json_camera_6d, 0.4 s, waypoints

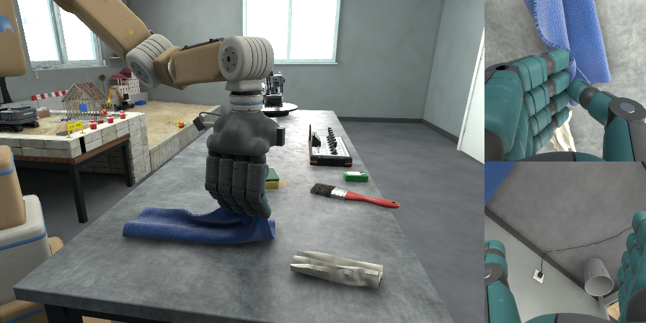R -510 163 118, 0 95 32, 82 -18 54, 156, tips 0 -96 181, 43 93 184, 14 93 184, -14 93 184, -43 93 184. L 8 77 616, 1 95 32, 48 -29 83, 0, tips 0 17 179, 43 -6 183, 14 -6 183, -14 -6 183, -43 -6 183. Camera 368, 0 -95 -32
{"right": {"position": [-0.510, 0.163, 0.118], "rotation": [-0.572, -0.264, 0.777, 0.820, -0.185, 0.541], "gripper": 0.156, "thumb": [0.000, -0.096, 0.181], "index": [0.043, 0.093, 0.184], "middle": [0.014, 0.093, 0.184], "ring": [-0.014, 0.093, 0.184], "little": [-0.043, 0.093, 0.184]}, "left": {"position": [0.008, 0.077, 0.616], "rotation": [-0.880, -0.147, 0.452, 0.475, -0.285, 0.832], "gripper": 0.000, "thumb": [0.000, 0.017, 0.179], "index": [0.043, -0.006, 0.183], "middle": [0.014, -0.006, 0.183], "ring": [-0.014, -0.006, 0.183], "little": [-0.043, -0.006, 0.183]}}

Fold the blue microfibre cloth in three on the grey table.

{"right": {"position": [-0.510, 0.164, 0.118], "rotation": [-0.572, -0.263, 0.777, 0.820, -0.186, 0.541], "gripper": 0.156, "thumb": [0.000, -0.096, 0.181], "index": [0.043, 0.093, 0.184], "middle": [0.014, 0.093, 0.184], "ring": [-0.014, 0.093, 0.184], "little": [-0.043, 0.093, 0.184]}, "left": {"position": [0.024, 0.085, 0.649], "rotation": [-0.719, -0.220, 0.659, 0.695, -0.239, 0.679], "gripper": 0.000, "thumb": [0.000, -0.002, 0.171], "index": [0.043, 0.002, 0.180], "middle": [0.014, 0.002, 0.180], "ring": [-0.014, 0.002, 0.180], "little": [-0.043, 0.002, 0.180]}}
